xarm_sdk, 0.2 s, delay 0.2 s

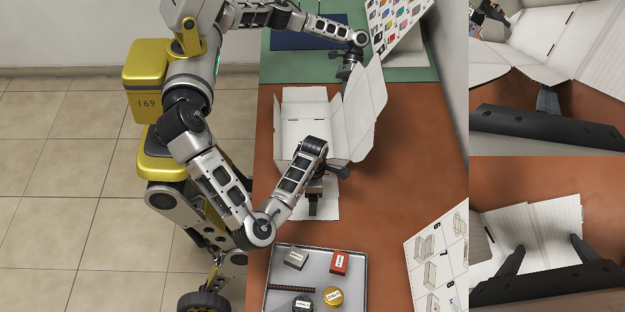R 362 -141 15, 0 0 -100, 3 -100 0, 90. L 473 264 29, -24 -70 -67, -32 71 -63, 0. Base. Camera 298 -1066 1221, -11 67 -74, 99 8 -7
right.set_servo_cartesian([361.5, -140.5, 14.7, 180.0, -0.3, 1.5])
right.set_gripper_position(693)
left.set_servo_cartesian([472.8, 263.8, 29.0, -136.9, -23.3, -176.0])
left.set_gripper_position(0)
base.move(0.0, 0.0, 0.0)

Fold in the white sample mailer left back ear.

right.set_servo_cartesian([361.5, -140.4, 2.7, 179.8, -0.1, 1.5])
right.set_gripper_position(694)
left.set_servo_cartesian([466.5, 264.2, 29.9, -136.3, -22.4, -176.7])
left.set_gripper_position(3)
